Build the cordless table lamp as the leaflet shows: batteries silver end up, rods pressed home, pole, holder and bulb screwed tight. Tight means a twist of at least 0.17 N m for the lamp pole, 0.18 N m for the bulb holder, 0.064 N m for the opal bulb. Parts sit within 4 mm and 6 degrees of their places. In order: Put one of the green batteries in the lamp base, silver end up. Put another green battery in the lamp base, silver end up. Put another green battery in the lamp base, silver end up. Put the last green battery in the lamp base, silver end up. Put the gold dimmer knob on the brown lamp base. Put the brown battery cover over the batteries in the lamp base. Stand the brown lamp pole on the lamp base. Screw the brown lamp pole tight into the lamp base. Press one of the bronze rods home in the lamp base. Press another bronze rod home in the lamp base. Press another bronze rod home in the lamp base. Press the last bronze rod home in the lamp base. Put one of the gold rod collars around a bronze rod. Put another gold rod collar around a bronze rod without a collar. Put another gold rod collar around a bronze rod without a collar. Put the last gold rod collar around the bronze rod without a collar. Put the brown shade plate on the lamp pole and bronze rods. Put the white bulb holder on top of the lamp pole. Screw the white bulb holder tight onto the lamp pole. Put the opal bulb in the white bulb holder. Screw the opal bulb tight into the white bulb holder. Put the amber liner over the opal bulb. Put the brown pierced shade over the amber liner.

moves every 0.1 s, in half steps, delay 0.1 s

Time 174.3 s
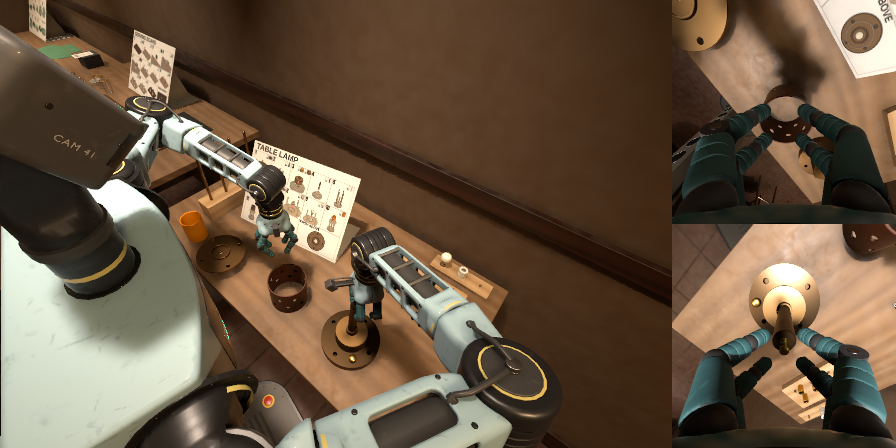C547 R521668342500600500481500598027t518478631i519522631m481522631r481478631e546591272 L462669385501600499595500531027t519522631i519479631m481479631r481521631e396591412

Rt500505500i500494500m500495500r500506500
Rt500502501i500498500m500499500r500502500
R500500498502504500500t500504499i500492498m500492498r500508498
R501500496502510500500t500504500i500495500m500496500r500505500
R500500492500532500500t500504500
R499500487500560500500t500499500i500501500m500497501r500503501
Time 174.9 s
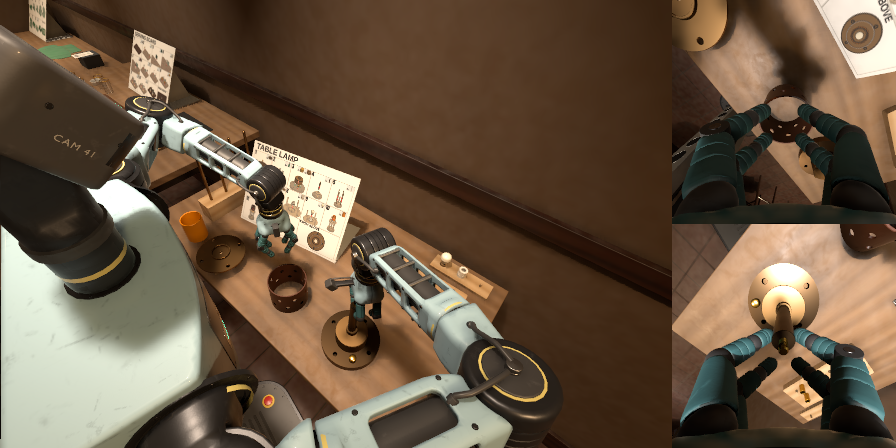C547 R521668341500600500488500599018t518483631i519517631m481516630r481485631e546591272 L462669385501600499595500531027t519522631i519479631m481479631r481521631e396591412

R496500483500594500500t500498500m500497501r500504501
R493500478500622500500t500501500i500498499m500498500r500501500
R489500477500638500500t500507498i500490497m500494497r500507497e503504486
R485500478500646500500t500512496i500483494m500487494r500513493e503506486
R482500481500648500500t500514494i500479491m500484492r500517491e502506490
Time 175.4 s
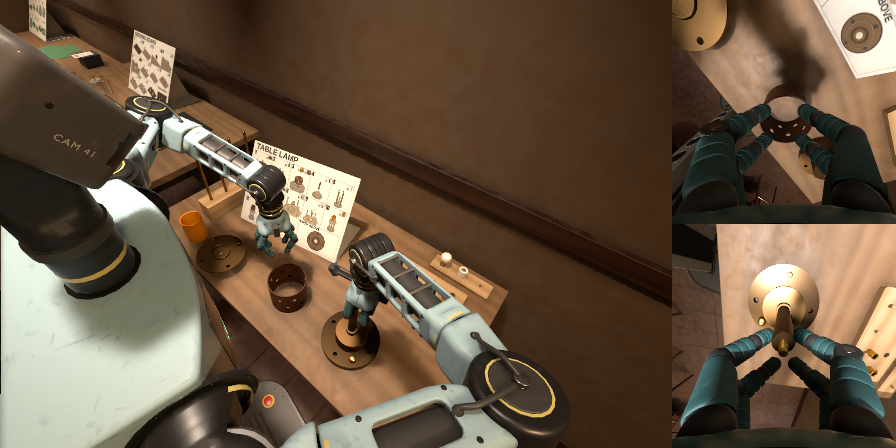C547 R520668337500600500567500574017t518483631i519516631m481508629r481493629e547592269 L462669385501600499595500531027t519522631i519479631m481479631r481521631e396591412

R479500484502648500500t500513495r500512494
R478498490500648500500m500490495
R477498494500648500500
R477498500500648500500
R480498507502646500500
